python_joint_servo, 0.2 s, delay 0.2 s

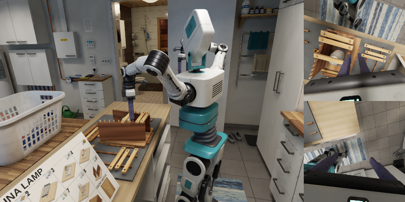R joints -7 122 33 104 -52 102 -151, 349 -368 322, 0 0 -100, 0 -100 0, 128. L joints 12 132 -4 128 -51 73 73, 297 358 205, 0 -1 -100, -73 68 -1, 28. Torso joints 409. Base. Camera -419 1098 647, 57 -75 -33, -80 -60 -3
right.servo_j([-0.127, 2.133, 0.574, 1.808, -0.913, 1.787, -2.628])
right.gripper.move(0.128)
left.servo_j([0.207, 2.296, -0.075, 2.237, -0.886, 1.277, 1.278])
left.gripper.move(0.028)
torso.move(0.409)
base.move(0.000, 0.000, 0.000)

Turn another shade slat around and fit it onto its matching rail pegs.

right.servo_j([-0.128, 2.134, 0.574, 1.807, -0.913, 1.787, -2.628])
left.servo_j([0.117, 2.312, -0.340, 2.203, -1.004, 1.037, 1.888])
